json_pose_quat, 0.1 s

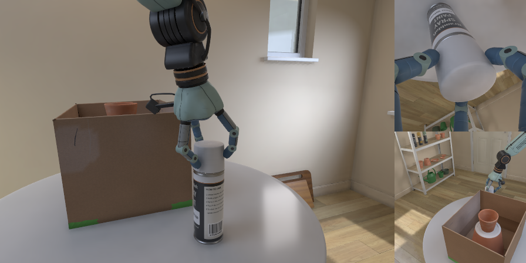R 540 -82 193, 29 -8 -95, 91 -30 30, 58, tips 0 -35 145, 34 20 146, -31 20 145. Camera 106 -259 337, 89 41 -21, 42 -91 0
{"arm": {"position": [0.540, -0.082, 0.193], "rotation": [0.118, 0.802, 0.578, 0.093], "gripper": 0.058, "thumb": [0.000, -0.035, 0.145], "index": [0.034, 0.020, 0.146], "middle": [-0.031, 0.020, 0.145]}}

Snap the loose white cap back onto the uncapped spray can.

{"arm": {"position": [0.541, -0.083, 0.186], "rotation": [0.115, 0.803, 0.578, 0.089], "gripper": 0.044, "thumb": [0.000, -0.021, 0.142], "index": [0.013, 0.007, 0.139], "middle": [-0.012, 0.007, 0.139]}}
